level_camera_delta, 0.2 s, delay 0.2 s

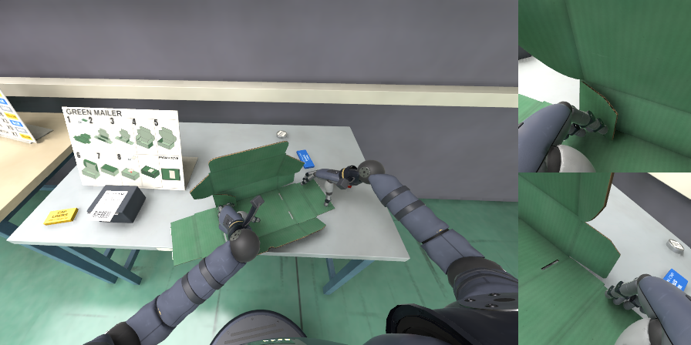R 212 606 445, -23 97 -10, -58 -6 81, 96, tips 15 -13 122, 21 106 124, 4 106 126, -13 107 121, -28 103 103. L -58 588 348, 32 77 56, 87 0 -49, 96, tips 15 13 123, 21 -93 127, 4 -107 126, -13 -107 122, -28 -105 102. Base. Head -10 48. Camera 623, 0 74 67, 100 0 0

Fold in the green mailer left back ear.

R500518497498500500493t499505501i500500500m497496502l500501500 L501502504499500500499t500500500i501495499m500500499r500500500l500500500 B500500500 E500500
